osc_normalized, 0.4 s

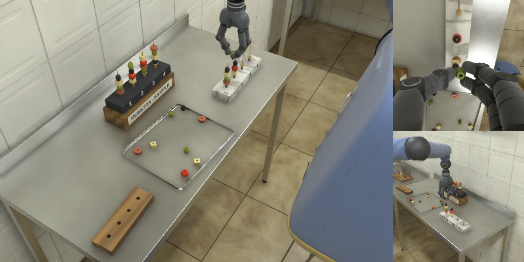R 679 -468 202, 0 1 -100, -100 -7 0, 8, tips 0 -15 177, 15 15 178, -15 14 178. Base. Camera 46 667 1070, 41 -58 -71, -82 -58 0

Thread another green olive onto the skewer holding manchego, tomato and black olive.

[0.029, -0.287, 0.016, 0.000, 0.000, 0.000, 1.00, 0.000, 0.000, 0.000, 0.000, 0.000, 0.000, 0.000, 0.000, 0.000, 0.000, 0.000, 0.000]
